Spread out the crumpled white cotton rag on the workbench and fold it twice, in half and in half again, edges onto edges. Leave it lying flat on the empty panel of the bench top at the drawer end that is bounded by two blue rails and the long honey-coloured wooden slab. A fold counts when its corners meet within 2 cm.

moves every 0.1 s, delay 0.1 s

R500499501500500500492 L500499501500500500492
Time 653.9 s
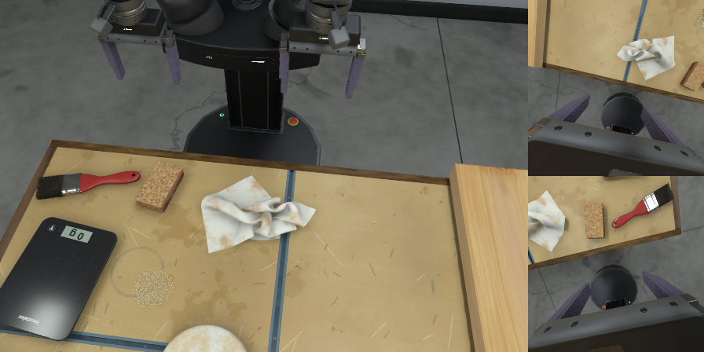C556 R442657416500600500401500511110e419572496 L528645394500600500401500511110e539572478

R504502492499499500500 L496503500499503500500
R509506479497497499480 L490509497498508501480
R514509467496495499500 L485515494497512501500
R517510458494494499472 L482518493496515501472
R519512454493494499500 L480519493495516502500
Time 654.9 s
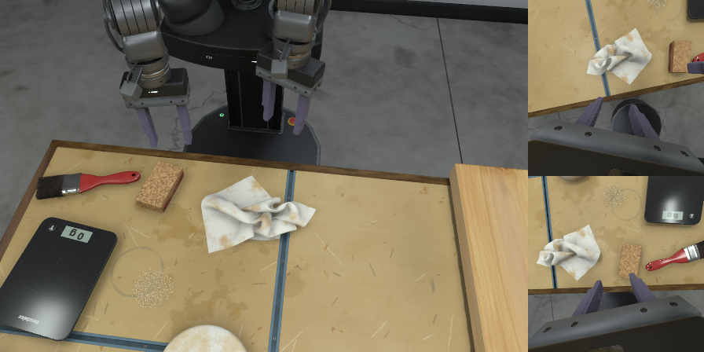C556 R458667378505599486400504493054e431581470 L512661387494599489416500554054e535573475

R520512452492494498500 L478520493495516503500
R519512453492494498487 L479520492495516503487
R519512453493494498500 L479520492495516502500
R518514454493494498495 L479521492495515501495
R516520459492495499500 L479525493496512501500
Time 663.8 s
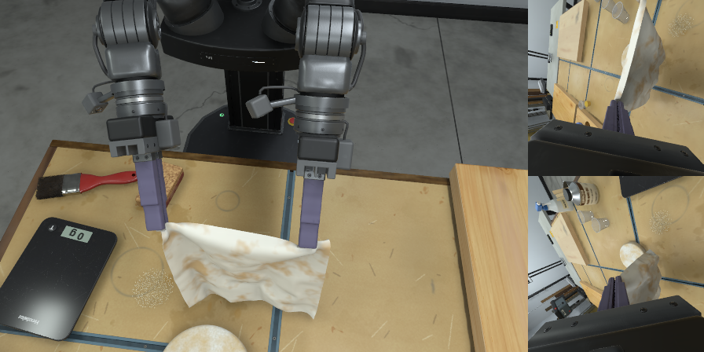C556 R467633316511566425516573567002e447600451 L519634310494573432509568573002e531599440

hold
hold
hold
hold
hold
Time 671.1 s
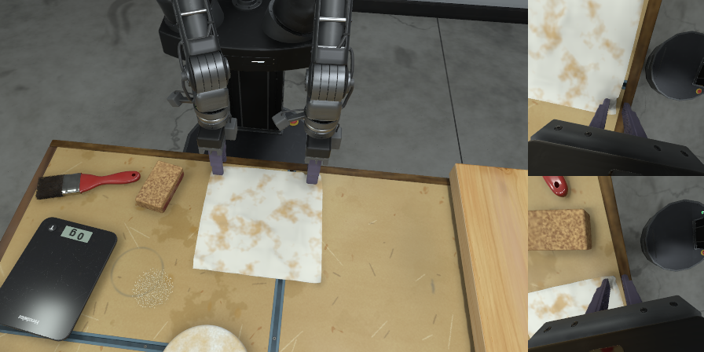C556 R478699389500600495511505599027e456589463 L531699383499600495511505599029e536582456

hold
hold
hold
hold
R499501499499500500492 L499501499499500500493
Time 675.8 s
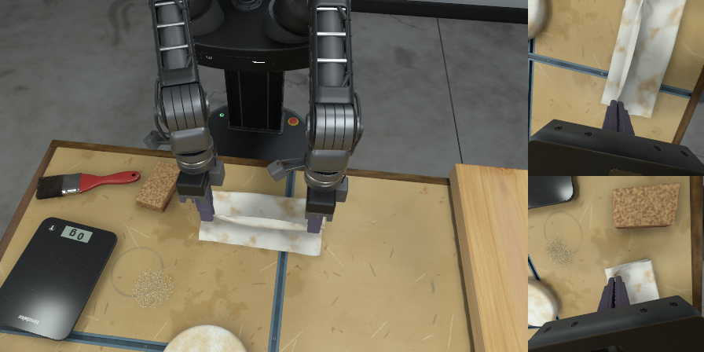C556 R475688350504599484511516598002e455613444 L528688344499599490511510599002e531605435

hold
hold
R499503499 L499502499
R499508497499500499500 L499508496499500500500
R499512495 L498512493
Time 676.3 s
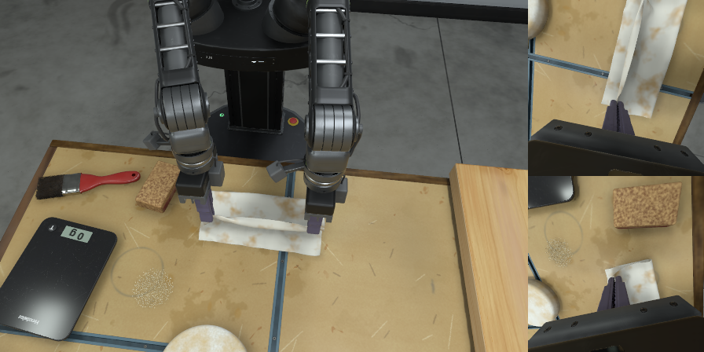C556 R475689350504599483511516598002e455613444 L528689344499599490511510599002e531606435

R499512494499500500500 L498513493499500500500
R499512494498500500500 L499512493
R499511495498500500522 L499511493498500500522
R499506496 L498506495
R499499498 L499498497
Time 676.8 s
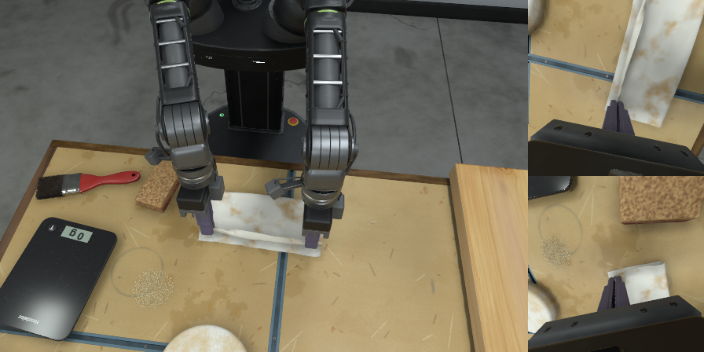C556 R475695346504598481511518598002e455618442 L527696339499599488512512599002e530612432

R500496499 L499496499
R500497501500500500512 L500497500500500500518
R499492502 L500491501499500500500
R499481503499500500504 L500481503498500500503e497489506
R497472507497498500500 L498473505497498501500
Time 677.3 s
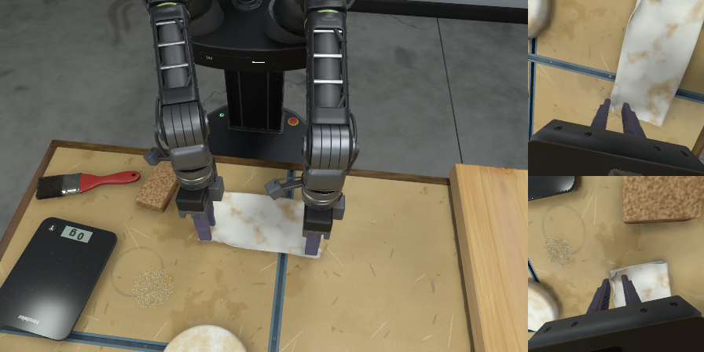C556 R475693345504598481511518598029e455620441 L527693338499599487512513598029e530613431

R493468512497495501505 L496471506497494501500
R487475518498491502500 L494479507498490501500
R482486523499486504505 L491491507500485501504
R479492526500483505500 L490499507501483502500
R479493527500483505504 L490502508501482502500
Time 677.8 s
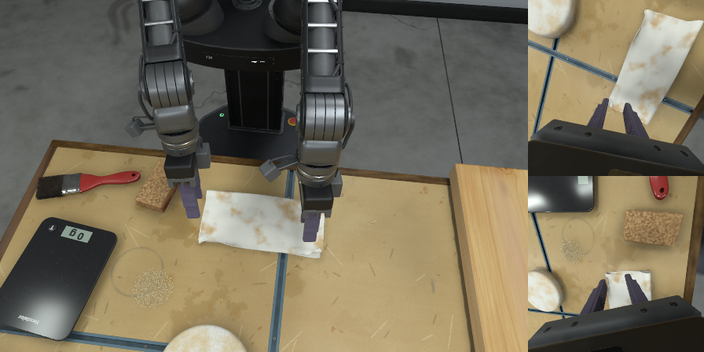C556 R468681354504597478494522597039e451602450 L524683341500599484493516598033e528604436

R478494527500483505500 L490501508501482502500
R478494527500483505505 L490501508501483502504
R478493527500484505500 L490502507501483503500
R478493527501484505505 L490501507501482503500
R478494526501483506500 L490501507502482502500
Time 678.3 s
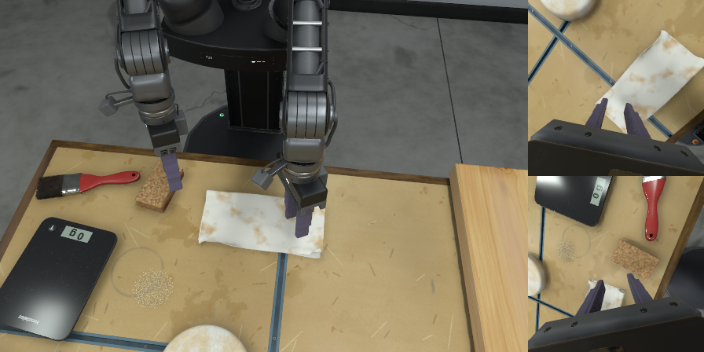C556 R456678368502597478461521589053e442587462 L519684344501599486459513590037e524603438

R478495526500483506504 L490502507502483502504
R479494526500484505500 L490502507501483502500
R478493527500484505505 L490500508501482502500
R478494526500483505500 L490501508501482502500
R479494526501483506505 L490501507501483503504e490502502
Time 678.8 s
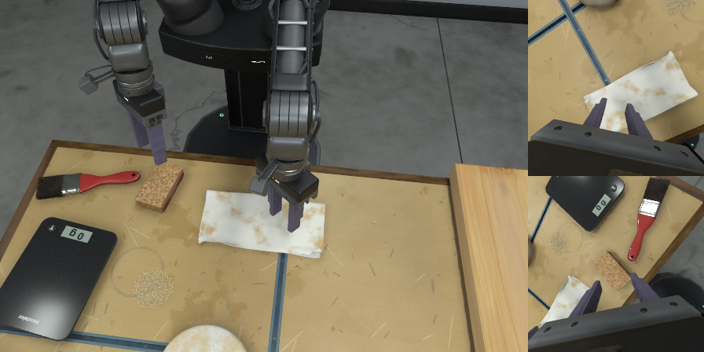C556 R443674383499597477430516569062e430577477 L512685348501599489428509569041e519603439

R479494526500484506500 L491502507501483503500
R479494527500484505504 L491502507501483502500
R478494527500484505500 L491501507501482502500
R478494526501483505505 L490501507501482502504
R479494526501483505500 L491501507501483502500
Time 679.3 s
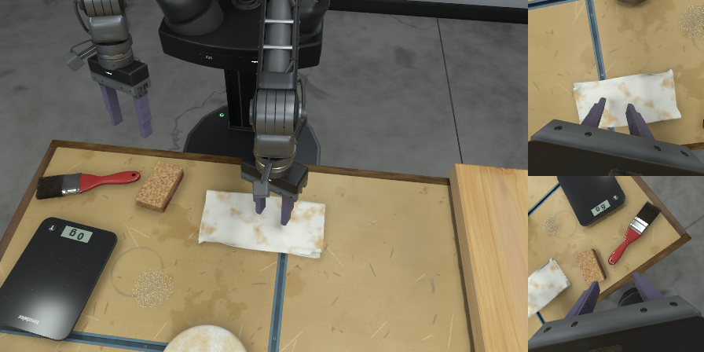C556 R432672396497597475412509546076e422574488 L508687351500600491410504544048e515603440

R480494526500484505503 L491501507501483503500
R481494525500485505500 L491501507501484503500
R482495523500486505500 L492501507501485502500
R487497516500490504500 L494501505501489501500
R495498507
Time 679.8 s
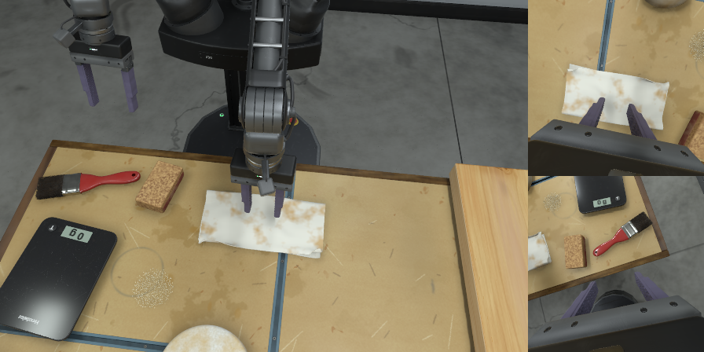C556 R420669409496596474401500517079e412573505 L502688354499600493401500514049e511602442

hold
hold
hold
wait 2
R501499500
hold
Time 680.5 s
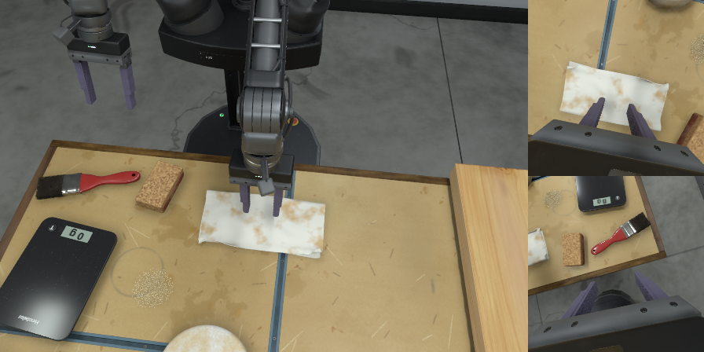C556 R420669409496597474401500517079e412573505 L502688354499600493401500513049e511602442

R501499501
hold
hold
R501499501 L500509499503499500500
L500519497505498499500
L500522497505498499500
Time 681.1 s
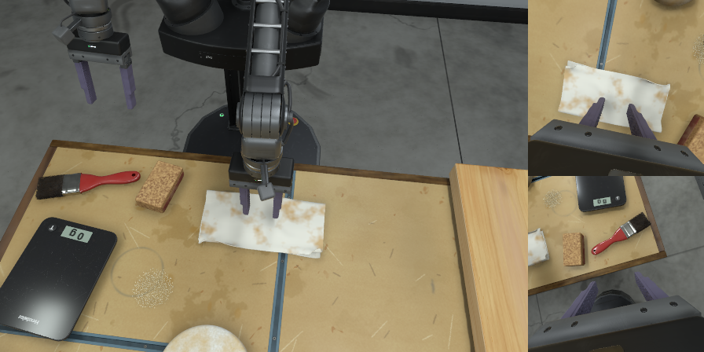C556 R421669409496597474401500517079e412573505 L502692353500600497401500512049e511608438

L500518499503498500500
L500515501501499500500
L500511501
L500506501
hold
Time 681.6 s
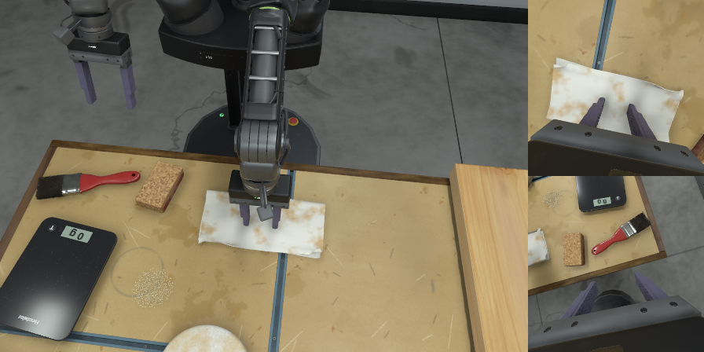C556 R421669409496596474401500517079e412573505 L502699353500600500401500510049e511613435

hold
L501503501500500500490
L501503501500500500490
L501502500500500500490
hold
hold
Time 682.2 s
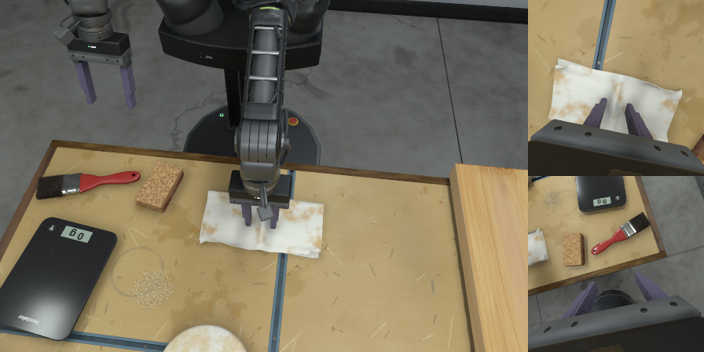C556 R420669409496597474401500517079e412573505 L502699353500600500401500511039e511613435

hold
L501503502500500500490
L501503502500500500490
L501503501500500500490
hold
hold
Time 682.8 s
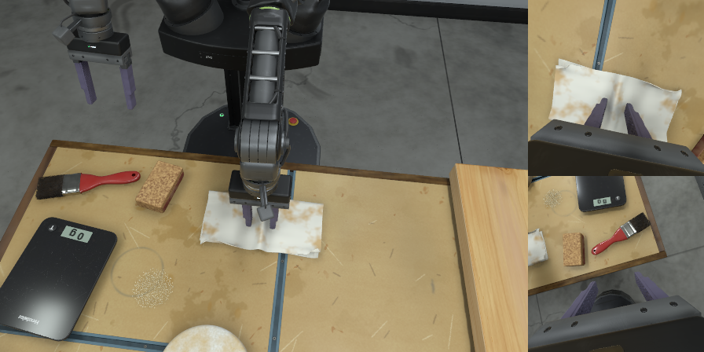C556 R421669409496597474401500517079e412573505 L502699353500600500401500511030e511613435

L501503502500500500503
L501503502500500500493
L501503502500500500490
L501502502500500500490
L501502502501500500490
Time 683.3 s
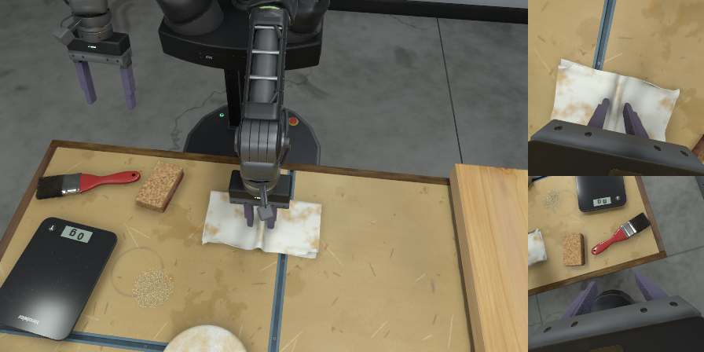C556 R421669409496597474401500517079e412573505 L502699353500600499401500511033e511613436

hold
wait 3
L500503501500500500490
L500503501500500500490
L501503501500500500490
L501503501500500500497
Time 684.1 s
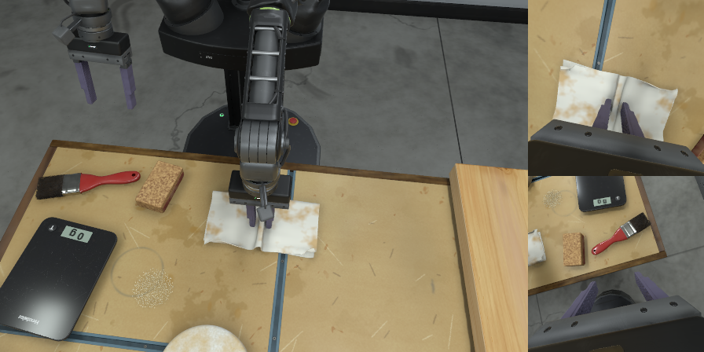C556 R421669409496597474401500517079e412573505 L502699353500600500401500511019e511613435

L501503502500500500503
hold
L501503502500500500495
hold
hold
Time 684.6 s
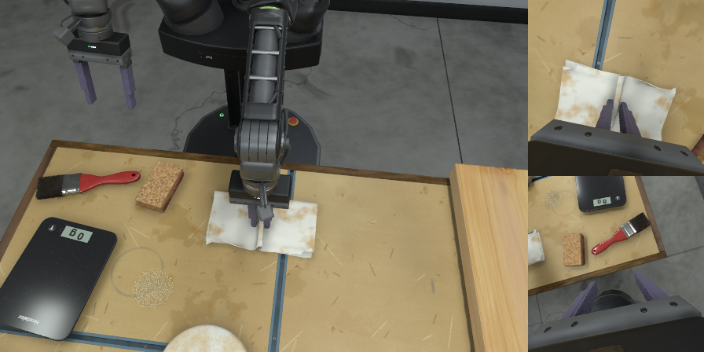C556 R420669409496597474401500517079e412573505 L502699353500600500401500511016e511613435

hold
hold
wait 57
L501498501
L501494501
L501494501
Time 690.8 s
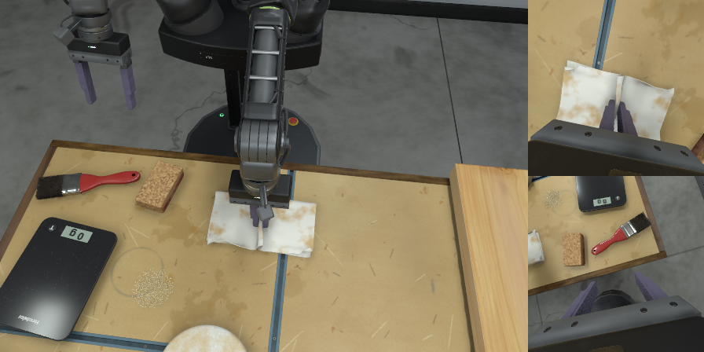C556 R421669409496597474401500517079e412573505 L502698353500600500401500511009e511613435

hold
hold
hold
L500503501
L500507501500500500504
L501506501
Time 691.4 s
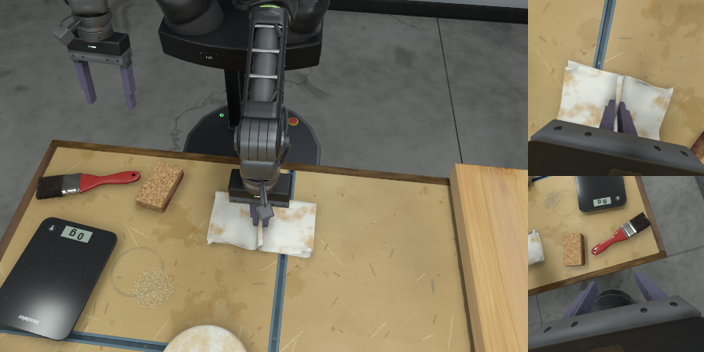C556 R421669409496597474401500517079e412573505 L502698353500600500401500511009e511613436

L501502501500500500516
hold
hold
hold
L501502501500500500513
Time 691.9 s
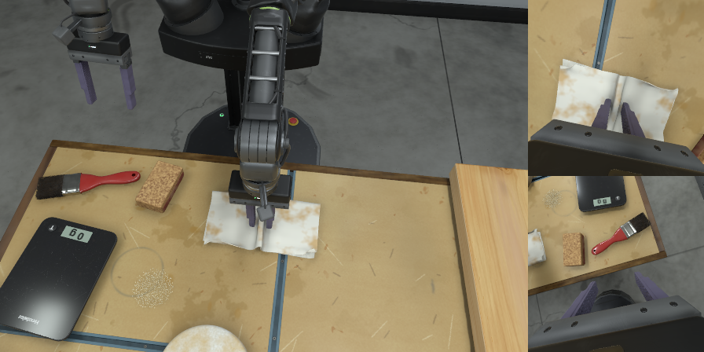C556 R421669409496597474401500517079e412573505 L502699353500600500401500511024e511613435

hold
hold
hold
L500502502500500500513
hold
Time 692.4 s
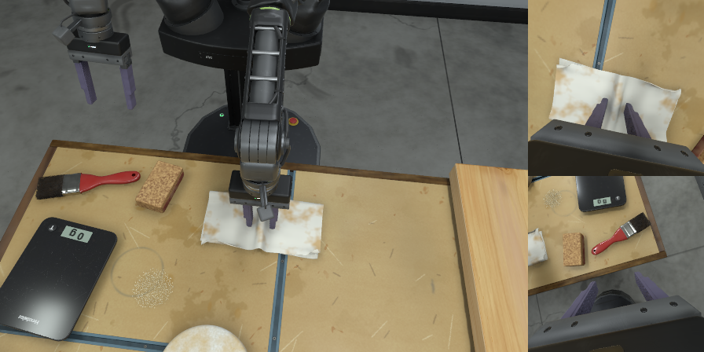C556 R421669409496597474401500517079e412573505 L502699353500600500401500511041e511613435

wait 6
L501501501
L501495501
L501489501
L502493501
L504502501
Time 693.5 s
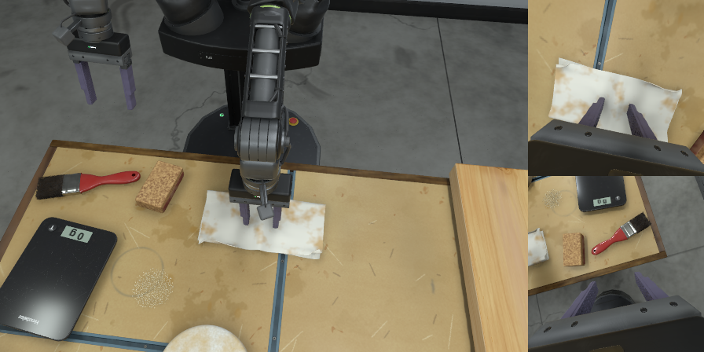C556 R421669409496597474401500517079e412573505 L502697353500600500401500511050e512612436

L503508501
L501508501
L500505501
hold
hold
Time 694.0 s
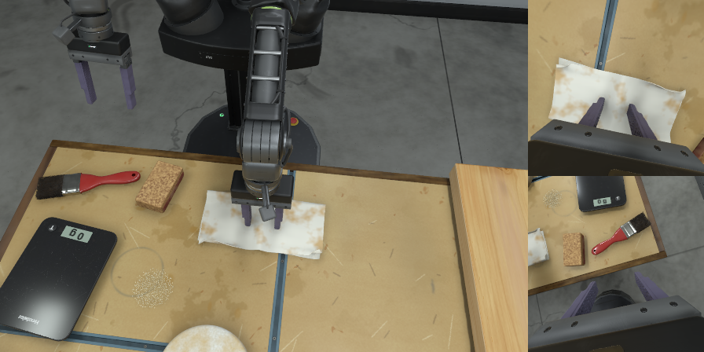C556 R421669409496597474401500517079e412573505 L503699353500600500401500511050e512613435

L501503501500500500490
L501503501500500500490
L501503501500500500490
hold
hold
hold
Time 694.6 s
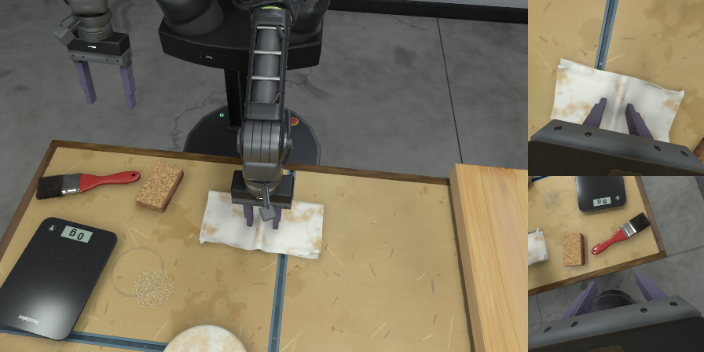C556 R420669409496597474401500517079e412573505 L503699353500600500401500511040e512613435

L500503502500500500490
L500503502500500500490
L501503502500500500490
hold
hold
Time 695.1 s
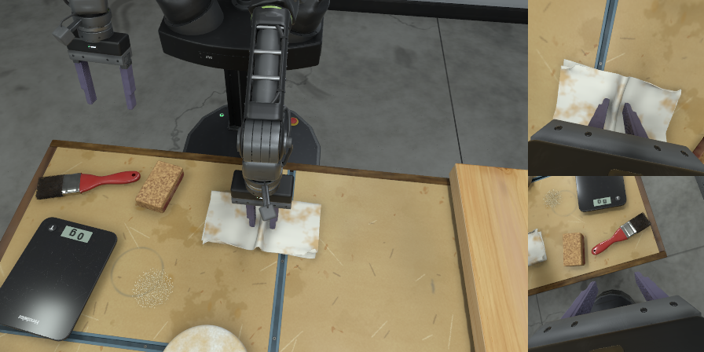C556 R421669409496597474401500517079e412573505 L503699353500600499401500511031e512613435

L501503502501499500503
L501503502501499500492
hold
L501503501500500500492
hold
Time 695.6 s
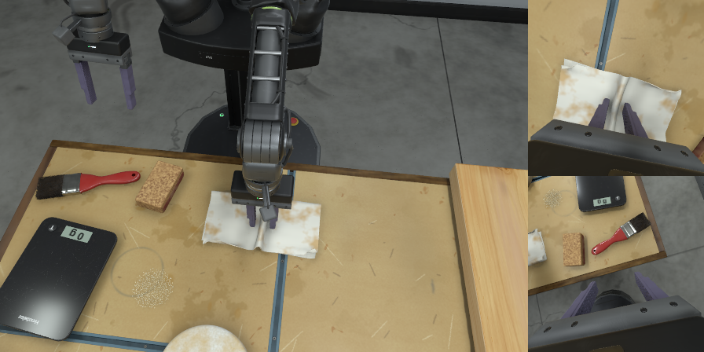C556 R420669409496597474401500517079e412573505 L503699353500600500401500510027e512613435

hold
hold
L500503502500500500490
L500503502500500500490
hold
L501503502501500500503
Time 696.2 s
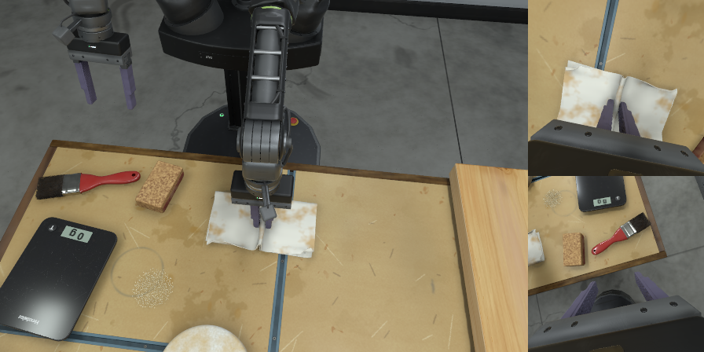C556 R421669409496597474401500517079e412573505 L503699353500600499401500510014e512613435

L501503502501500500494
L501503501500500500500
hold
hold
hold
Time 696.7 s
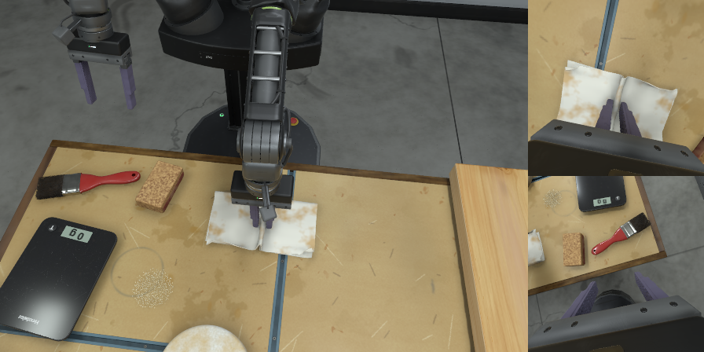C556 R420669409496597474401500517079e412573505 L503699353500600500401500510013e512613435

hold
L500503502500500500495
L500503502500500500495
hold
hold
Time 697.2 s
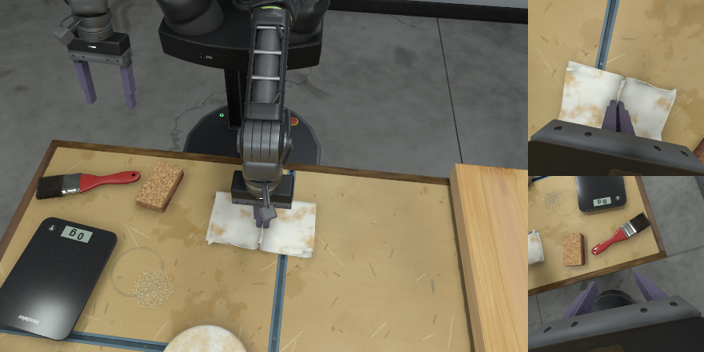C556 R421669409496597474401500517079e412573505 L503699353500600499401500510004e512613435

L500503502
L500503502501500500490
hold
hold
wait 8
L500493504499500501500
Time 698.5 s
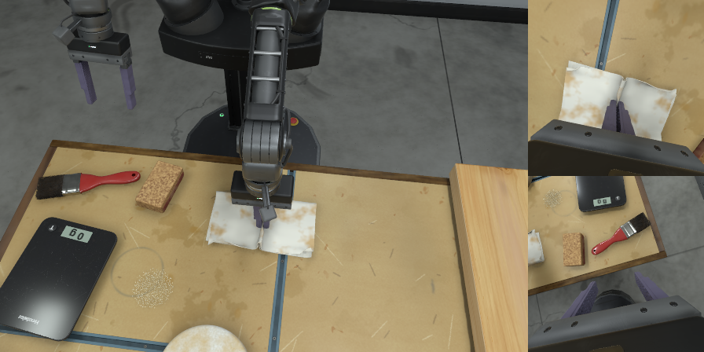C556 R421669409496597474401500517079e412573505 L503699353500600500401500510003e512613435

L501482505497500501500e496482511
L502473505496500501500
L501469506496500501500
L502467506496500501500
L502466506495500501500
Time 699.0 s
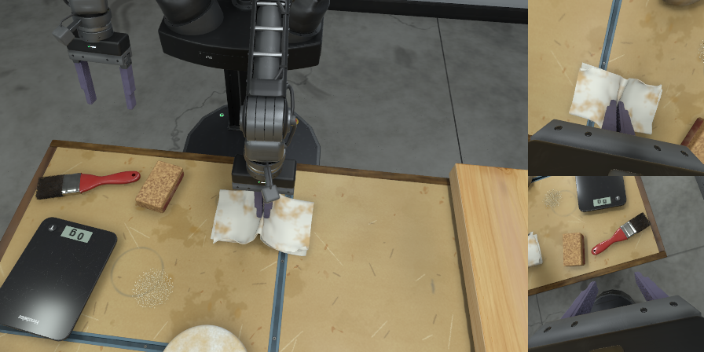C556 R420669409496597474401500517079e412573505 L503689354499600494401499510003e511603441

L502465506495500501500
L501464504495499501500
L500468495495495504500
L499475485495491506500
L498486477496488507500
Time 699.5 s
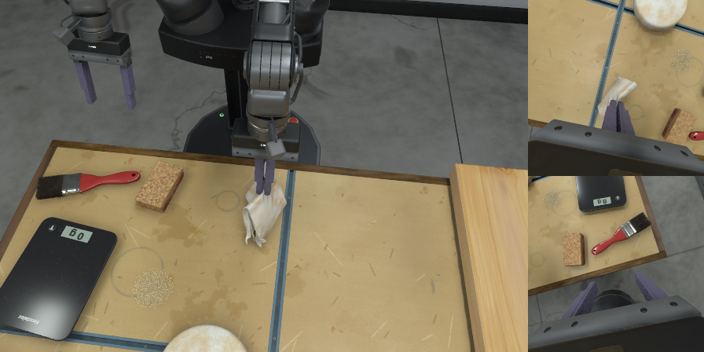C556 R421669409496597474401500517079e412573505 L503669354494598483400495505003e515592449

L496496473497487508500
L496501476498489508500
L497501482498491506500
L499500491498495503500
hold
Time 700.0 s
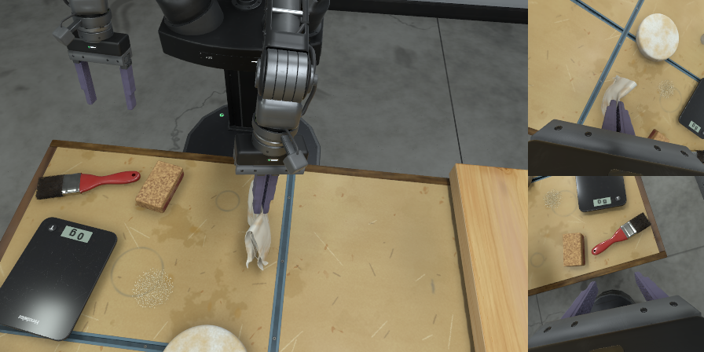C556 R421669409496597474401500517079e412573505 L502667343487597478402484487003e517599442

L500499501
hold
hold
hold
hold
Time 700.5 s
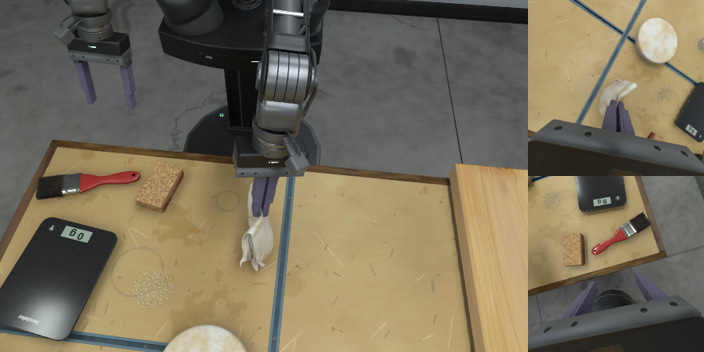C556 R421669409496597474401500517079e412573505 L502667342487596477402483486003e517599442

hold
hold
hold
hold
hold
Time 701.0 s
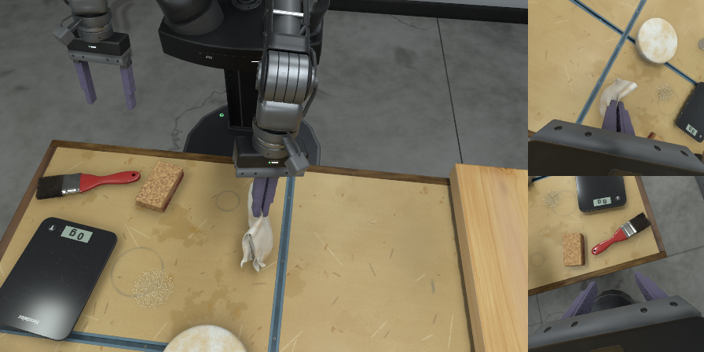C556 R421669409496597474401500517079e412573505 L502667342487596477402483486003e517599442

hold
hold
hold
hold
L501499501500499501500
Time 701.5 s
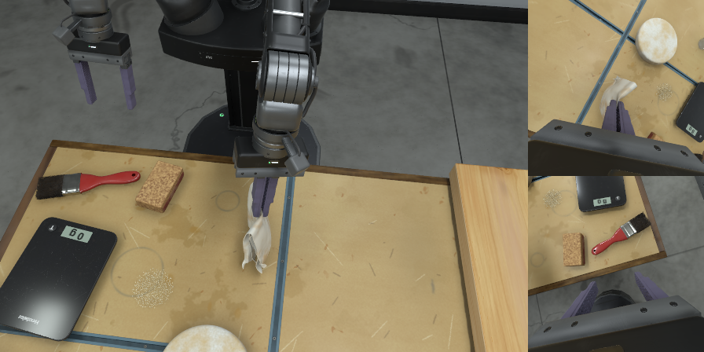C556 R421669409496597474401500517079e412573505 L502667342487596477402483486003e517599442

hold
L500499501500500500500
hold
hold
hold
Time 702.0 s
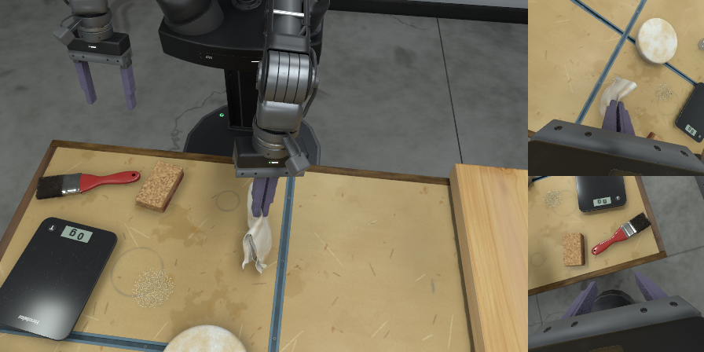C556 R421669409496597474401500517079e412573505 L502667342487596477403483485003e517599442

hold
hold
hold
hold
hold
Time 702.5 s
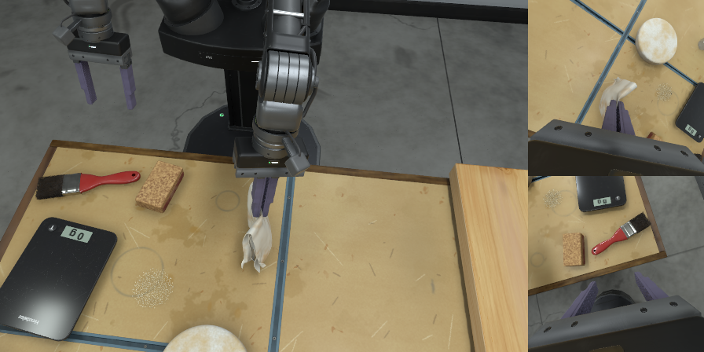C556 R421669409496597474401500517079e412573505 L502667342487596477403483485003e517599442

hold
hold
hold
hold
hold
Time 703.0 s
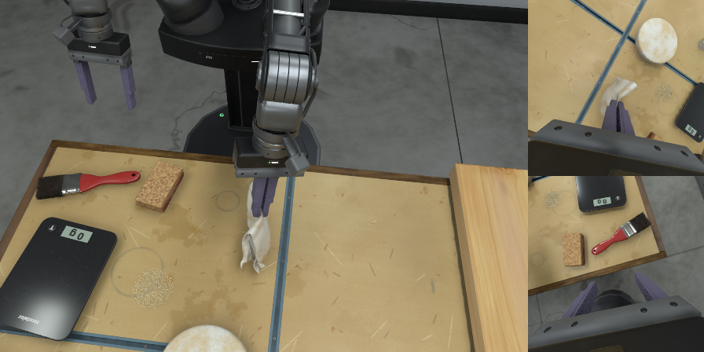C556 R421669409496597474401500517079e412573505 L502667342487596477403483485003e517599442

L513503503500500504500
L526507504500500507500e516492502
L534509505500501510500
L538510506501501511500
L540510507501500511500
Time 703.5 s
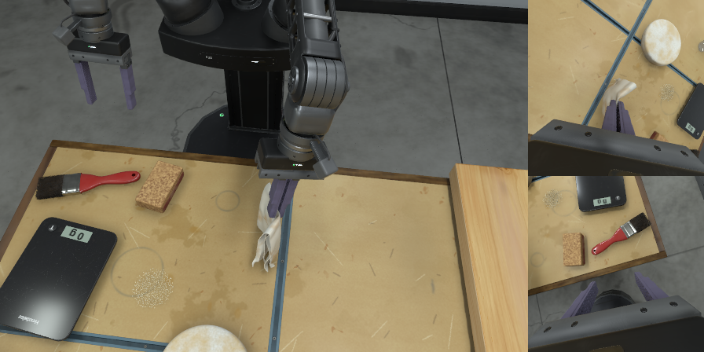C556 R421669409496597474401500517079e412573505 L511670343478595477404474486003e523596443

L539511507501500511500
L538511506500501511500
L538511506500501511500
L537513506500501510500
L534515506500500509500
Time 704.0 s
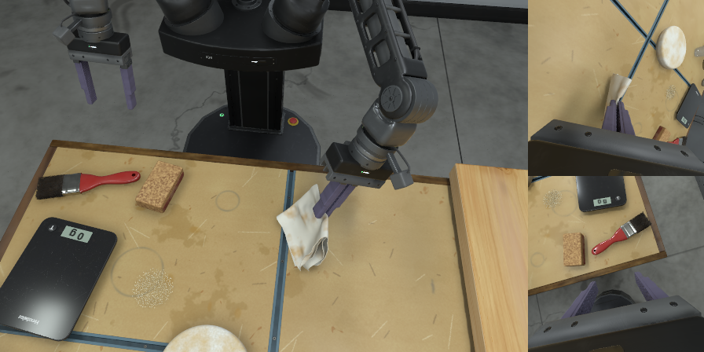C556 R421669409496597474401500517079e412573505 L532677346458588478412455487003e541597441

L530519505500500508500
L527521505499500507500
L526521504498500506500e517517492
L525520505498499506500
L523517504497498507500
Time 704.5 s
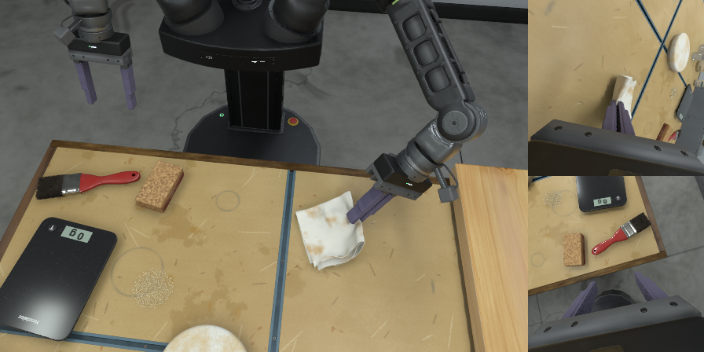C556 R421669409496597474401500517079e412573505 L549688349446581478419443488003e554605438

L520513504496498508500
L517509503496498508500
L514506503496497507517
L508502502
L503498502
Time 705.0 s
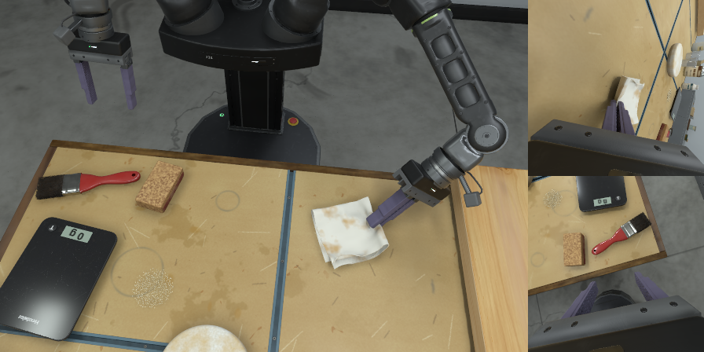C556 R421669409496597474401500517079e412573505 L559695350437571470428431489003e564611438

L499496501
L500497501
L507495502e509502503
L515491503e514502505
L518487503500500496500e507496505
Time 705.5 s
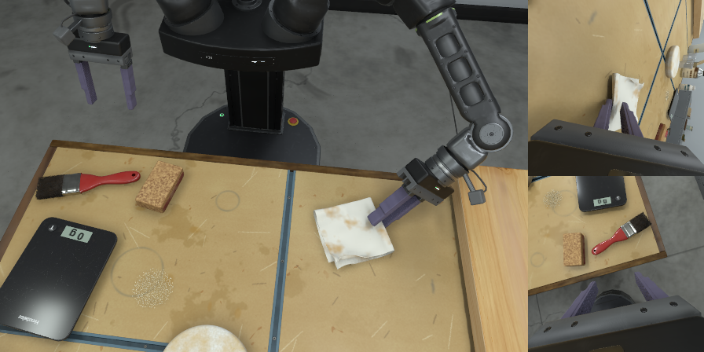C556 R421669409496597474401500517079e412573505 L561694351436571469429431489020e566611439

L514486503501500491505
L508487503501500487500
L504487502501500484509
L502487501501499482500
L502488501501499481512
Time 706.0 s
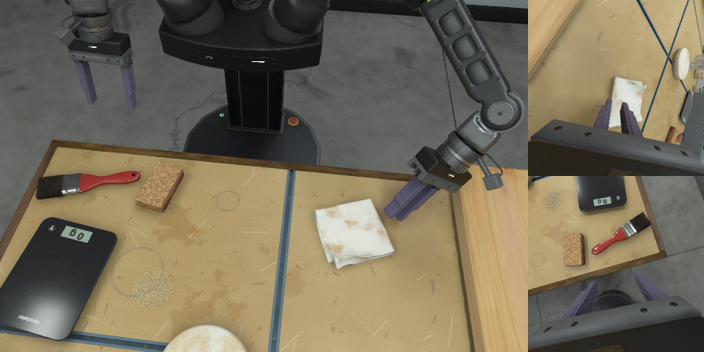C556 R421669409495597474401500517079e412573505 L568687352450581470417445488020e563604442

L501488502502499482500
L501488502502499482517
L501487503501500482500
L499486506501500482509
L496484511502499482500
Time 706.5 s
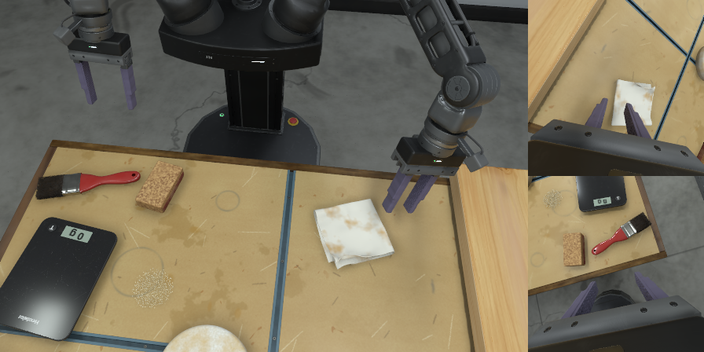C556 R421669409495597474401500517079e412573505 L569681352481594472404476486037e551593446

L493482517502499483510
L486480528501500488500
L481480538501500494512
L478481544e496474542
L477483545501500500511e503478544
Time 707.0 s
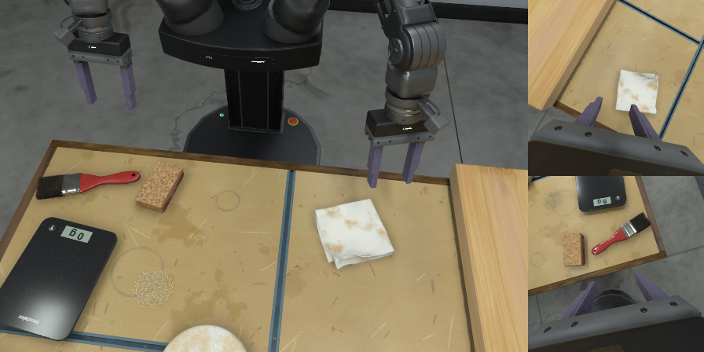C556 R421669409496597474401500517079e412573505 L563671364505596474401501485063e540580460

L477483544501500501500e512482545
L478484542501500501506e522487544
L482487536501500501500e528493536
L486491528e529499525
L492496516e518501512
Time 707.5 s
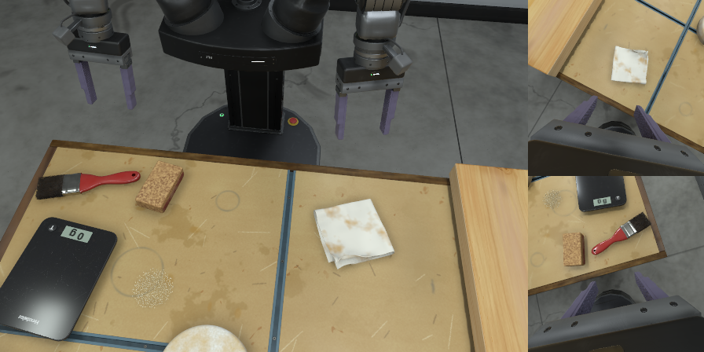C556 R421669409496597474401500517079e412573505 L551662385504596473401500485080e549571485

Le505501503
L500499503
hold
hold
hold
